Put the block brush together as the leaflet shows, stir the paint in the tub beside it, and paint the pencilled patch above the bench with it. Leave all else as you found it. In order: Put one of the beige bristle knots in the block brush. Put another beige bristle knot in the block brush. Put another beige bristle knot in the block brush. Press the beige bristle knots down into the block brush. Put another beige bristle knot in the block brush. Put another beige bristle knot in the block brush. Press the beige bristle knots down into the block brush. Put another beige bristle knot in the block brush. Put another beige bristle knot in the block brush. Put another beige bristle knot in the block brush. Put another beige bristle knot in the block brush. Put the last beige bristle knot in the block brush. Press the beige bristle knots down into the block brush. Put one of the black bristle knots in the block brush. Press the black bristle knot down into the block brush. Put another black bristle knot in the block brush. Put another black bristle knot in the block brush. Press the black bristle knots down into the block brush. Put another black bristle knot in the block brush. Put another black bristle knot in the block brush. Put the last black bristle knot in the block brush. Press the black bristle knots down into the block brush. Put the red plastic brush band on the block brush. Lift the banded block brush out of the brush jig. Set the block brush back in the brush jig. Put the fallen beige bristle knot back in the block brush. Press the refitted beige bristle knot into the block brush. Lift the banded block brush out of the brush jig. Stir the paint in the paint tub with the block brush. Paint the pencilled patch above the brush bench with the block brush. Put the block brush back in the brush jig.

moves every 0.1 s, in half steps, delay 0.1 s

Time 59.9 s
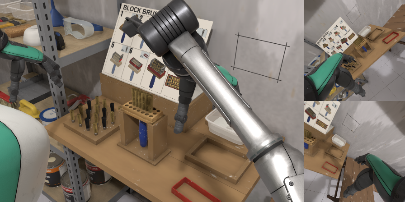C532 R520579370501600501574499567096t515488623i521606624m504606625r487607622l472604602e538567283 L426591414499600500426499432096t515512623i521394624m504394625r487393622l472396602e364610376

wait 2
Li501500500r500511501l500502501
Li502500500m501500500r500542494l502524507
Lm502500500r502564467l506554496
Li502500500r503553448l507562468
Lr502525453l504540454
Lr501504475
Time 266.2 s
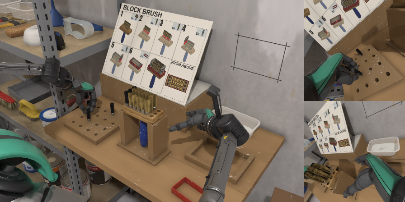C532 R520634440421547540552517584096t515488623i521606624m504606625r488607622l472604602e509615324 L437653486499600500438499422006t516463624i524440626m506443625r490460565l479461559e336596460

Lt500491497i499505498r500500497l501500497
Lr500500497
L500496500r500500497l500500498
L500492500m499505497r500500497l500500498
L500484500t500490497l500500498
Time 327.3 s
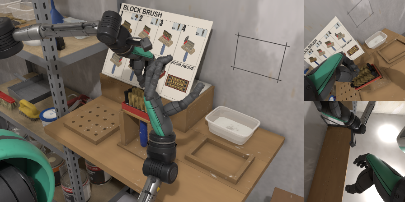C532 R514573399563426522423443529074t515502624i521591625m504592625r487593621l472594607e465653311 L491607451500600500439500421000t516456624i524449625m505453623r490457556l478458551e393571453

R466498515508398531500
R465498511506398531500e540480481
R467498506506398531500
R468500502504398534500
R473500497502398534500
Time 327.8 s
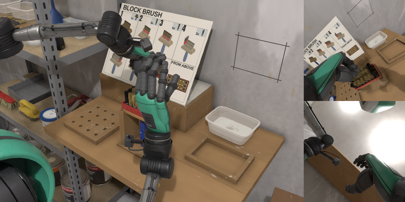C532 R503573404539438568450424459074t515502624i521591625m504592625r487593621l472594607e475648306 L491607451499600500439500421000t516456624i524449625m505453623r490457556l478458551e393572453

R477500493502398534500
R483502490503400536500
R488502487503404538500
R496502484503408538500
R502502482503410538500
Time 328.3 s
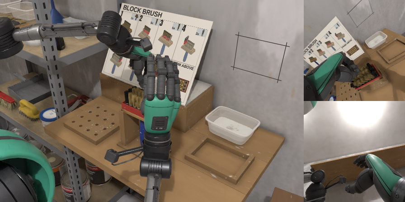C532 R496573402483439578533422446074t515502624i521591625m504592625r487593621l472594607e486639300 L491607451499600500439500421000t516456624i524449625m505453623r490457556l478458551e393572453

R510504481501412540500
R516506480503416540500e528464480
R522506481503422540500
R526506482505426540500e524466485
R528510484505430540500
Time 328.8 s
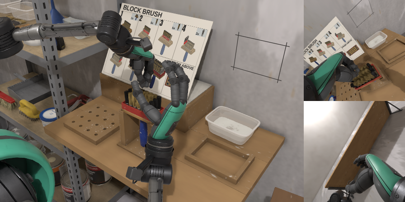C532 R498574396457427554581443486074t515502624i521591625m504592625r487593621l472594607e492632296 L491607451500600500439500421000t516456624i524449625m505453623r490457556l478458551e393571453

R532510486505436538500e520468485
R534510485505440538500e520466485
R536510485507444537500e519468487
R537512487509450535500e515472488
R535514489508456533500
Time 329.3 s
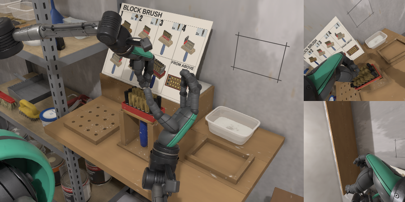C532 R508577391465409522589476539074t515502624i521591625m504592625r487593621l472594607e497622291 L491607451499600500439500421000t516456624i524449625m505453623r490457556l478458551e393572453

R533514490508460531500e511474491
R531514490508464529500
R529512490508468527500
R527512492507472523500e507480491
R523510493507476521500
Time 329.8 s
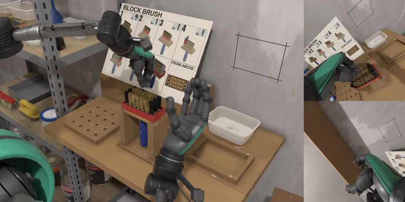C532 R517580388484402508576493564074t515502624i521591625m504592625r487593621l472594607e499618289 L491607451499600500439500421000t516456624i524449625m505453623r490457556l478458551e393571453

R519508493506480517500
R515508494504484516500e505486495
R514506496504488512500
R510504497503492508500
hold
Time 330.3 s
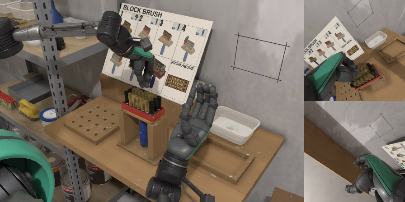C532 R523582386499400501564500577074t515502624i521591625m504592625r487593621l472594607e500614288 L491607451499600500439500421000t516456624i524449625m505453623r490457556l478458551e393572453

R502500498500498502500
R500500500
hold
hold
Ri500501500
Rt513505502i500508499m500503500
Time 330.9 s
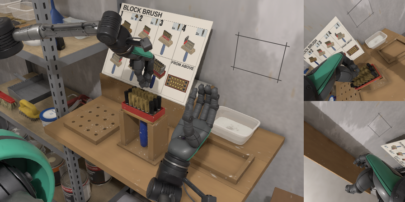C532 R524583386501400501563501578074t515502624i521591625m504592625r487593621l472594607e501614288 L491607451499600500439500421000t516456624i524449625m505453623r490457556l478458551e393572453

Rt542531496i501519495m500514500r500508500l499502499
Rt556557480i503537484m500535496r498523496l496510495
Rt543577461i504538479m500553481r496543484l492517490
Rt500578452i504531479m501541483r496538482l489526480
Rt483552465m501522486
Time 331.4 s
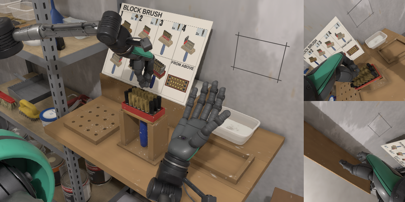C532 R524583386501400501563501578053t577565599i525631608m504636616r485625614l467604603e500614288 L491607451499600500439500421000t516456624i524449625m505453623r490457556l478458551e393572453

Rt483524484i501508492m500506494r499507494l495513488
Rt494506495i500497502m500499500r500501499
Rt501499501i498474513m500483509r501491506l499502498
Rt504496503i497453512m500458512r502470512l502485509
Rt504495504i497447501m500448504r503451507l506464511
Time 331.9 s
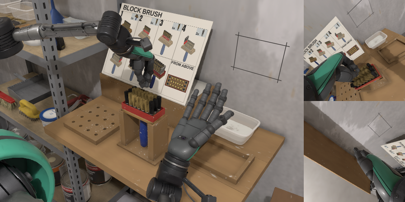C532 R524583386501400501563501578006t559601576i524616612m504629617r484628610l461618591e500614288 L491607451499600500439500421000t516456624i524449625m505453623r490457556l478458551e393572453

Rt505494504i499466495m500458496r503454498l507455503
Rm500477494r502469491l505465493
Rt503498501i500495497m500490497l502482492
Rm500495498
Rl500498499
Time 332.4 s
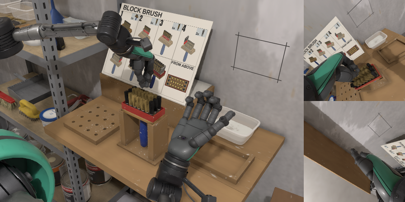C532 R524583386501400501563501578000t564596580i523581606m504586613r487579607l468570592e501614288 L491607451499600500439500421000t516456624i524449625m505453623r490457556l478458551e393572453

Lt500496498i500499500m500499500r500501500
Rm500500499 Lt499514503i501481504m501487505r500506508l501503503
Lt499531504i502462503m501465507r499502538l504507521
Lt496552500i499454499m500453504r496468563l501492547
Lt500542497i499465496m498457499r496436557l495455553
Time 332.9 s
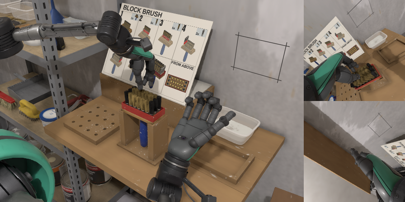C532 R524583386501400501563501578000t565596579i523580605m504584611r487579606l468569591e500614288 L491607451499600500439500421032t515475628i526423630m506431629r490465578l481465563e393572453

Lt500528495i496481496r498439530l490435533
Lt501512497i496488497l494448508
Lm499493498r501485498l497476495
Lr500491498l499489495
L500502500t500494502i500502501m500499499r500499499l500501500
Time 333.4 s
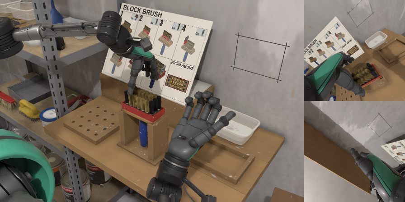C532 R524583386501400501563501578000t565596579i523580605m504584611r487579606l468569591e500614288 L491607451499600500439500421096t515512623i521396625m504394626r487395622l473402606e393572453

L500520498t500490501i500505500m500507499r500506499
L500542498t500492501m500511500r500505500l500503501e497512504
L500558500i500505500m500505500r500505500
L500564502i500501500r500504500l500500501
L500562500t500494501i500504501m500501500
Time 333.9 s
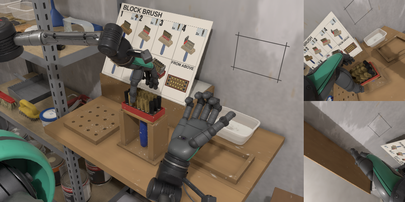C532 R524583386501400501563501578000t565596579i523580605m504584611r487579606l468569591e501614288 L491616451499600500439500421085t515503624i521402625m504403625r487401622l472403606e393574453

L500554498t500499500i500502500r500501500
L500540498t500496500i500502500m500501500r500501500
L502526498t500492500i500504500m500502500
Lt500501500i501500500m500501500
L500504500i500499500
